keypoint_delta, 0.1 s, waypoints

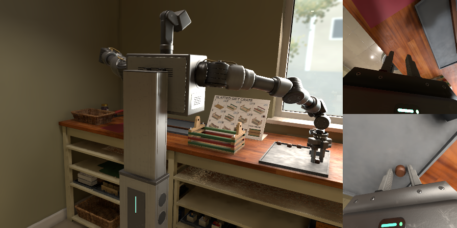R 788 493 1349, 0 100 0, 97 0 22, 40. L -208 304 1887, 0 100 0, 98 0 22, 33. Base. Camera 515, 1 19 98, 100 -3 0

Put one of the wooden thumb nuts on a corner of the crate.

R500499500500501500500500500 L500500500500500498500500499 B500500500
